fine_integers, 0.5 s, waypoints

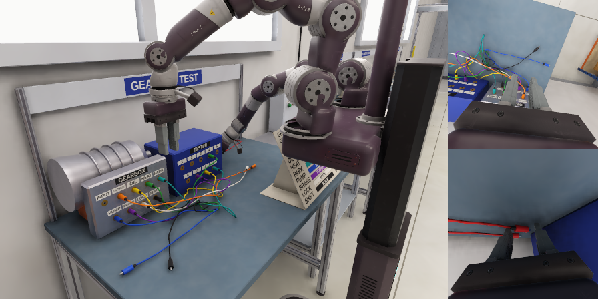R 662 -111 881, 51 42 -75, -63 77 0, 46. L 329 422 1176, 0 0 -100, -1 100 0, 25. Base. Camera -201 861 1431, 58 -73 -36, -79 -62 0
66182,-11076,88121,-8203,23047,3098,4551,32869,42207,117644,158,-31376,1,2508,0,0,0

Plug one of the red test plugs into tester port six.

64521,-11201,88120,-8213,23057,3099,4548,32899,42224,117633,156,-31375,4,2508,6,-10,1
